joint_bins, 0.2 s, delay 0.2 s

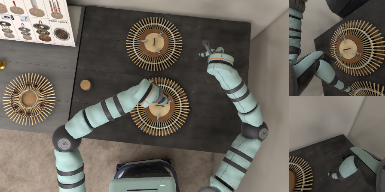R joints 95 65 -39 81 104 -123 154, 711 -304 130, 32 45 -84, 32 -88 -35, 19, tips 13 18 105, 13 61 105, 5 36 62. L joints 133 33 -80 75 -88 82 72, 579 -106 136, 60 -10 -79, 69 56 45, 55, tips 13 7 104, 13 -85 105, 5 -36 63. Torso joints 74. Base. Camera 430 -30 1137, 13 -1 -99, -11 -99 0

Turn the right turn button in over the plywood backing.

128 128 128 128 128 128 127 60 128 128 128 128 128 128 128 128 128 137 150 134 132 137 146 131 173 128 128 128 128 128 128 128 128 128 128 128 128 128
